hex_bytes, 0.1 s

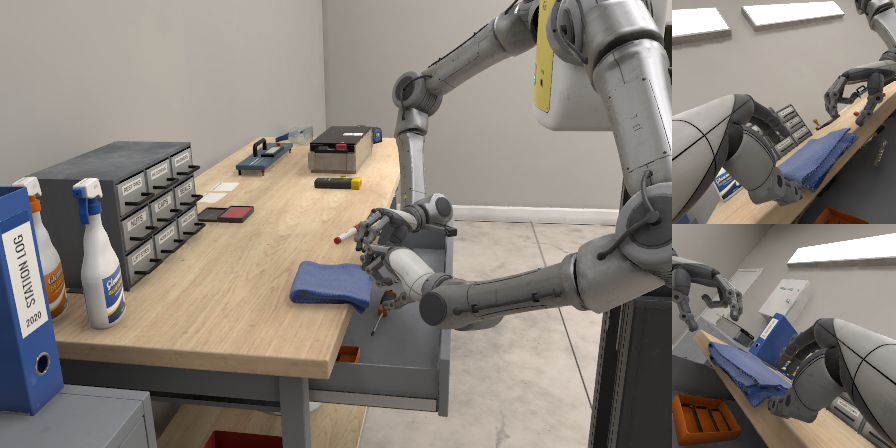R 60 498 1283, -59 62 -53, -46 -79 -41, 39, tips 14 23 134, 26 78 135, 7 79 135, -11 44 71. L 69 482 1085, -51 62 60, 40 79 -47, 65, tips 12 -10 134, 26 -92 136, 7 -92 135, -11 -44 71. Camera 688, -1 32 95, 100 3 0

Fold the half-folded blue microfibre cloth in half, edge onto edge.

80A7FB7FE8047E98139BD80080080080080C80080080C8008008008008008008008008008005927FA8178008007E98008017E9800800800800
